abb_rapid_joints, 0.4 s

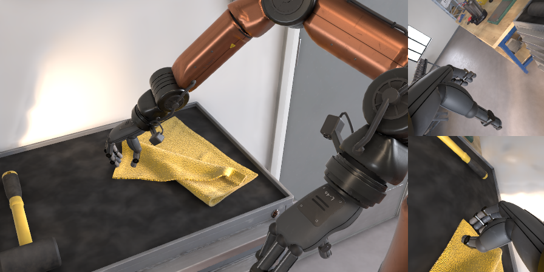R joints 62 46 15 80 117 -8 -147, 437 -628 1003, -1 0 -100, 81 -58 -1, 24, tips 13 21 104, 18 58 105, 3 58 105, -10 58 103. L joints -51 28 -10 114 -63 38 88, 423 -73 1231, 0 0 -100, -100 0 0, 81, tips 13 10 103, 18 -89 104, 3 -89 105, -11 -90 102. Torso joints 288. Camera 688 193 1661, -40 -72 -57, -88 47 2
T_ROB_R: MoveAbsJ [61.7,45.9,15.1,80.4,117.4,-8.0,-147.4], vmax, fine, tool0;
T_ROB_R: g_MoveTo 24.2;
T_ROB_R: Set_thumb [12.5,21.1,104.3];
T_ROB_R: Set_index [17.8,57.9,105.0];
T_ROB_R: Set_middle [3.4,57.8,105.0];
T_ROB_R: Set_ring [-10.5,57.8,102.5];
T_ROB_L: MoveAbsJ [-51.0,28.5,-9.6,114.3,-62.8,37.9,87.9], vmax, fine, tool0;
T_ROB_L: g_MoveTo 80.6;
T_ROB_L: Set_thumb [12.6,10.3,103.3];
T_ROB_L: Set_index [17.7,-89.0,104.3];
T_ROB_L: Set_middle [3.4,-89.5,105.3];
T_ROB_L: Set_ring [-10.6,-90.1,102.1];
Set_torso [288.4];

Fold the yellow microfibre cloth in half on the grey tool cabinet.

T_ROB_R: MoveAbsJ [64.0,48.1,18.7,78.5,116.9,-9.0,-150.7], vmax, fine, tool0;
T_ROB_R: g_MoveTo 24.4;
T_ROB_R: Set_thumb [12.8,20.5,104.4];
T_ROB_R: Set_middle [3.7,58.4,105.4];
T_ROB_R: Set_ring [-10.4,57.9,102.5];
T_ROB_L: MoveAbsJ [-51.0,28.6,-9.6,114.2,-62.8,38.0,88.0], vmax, fine, tool0;
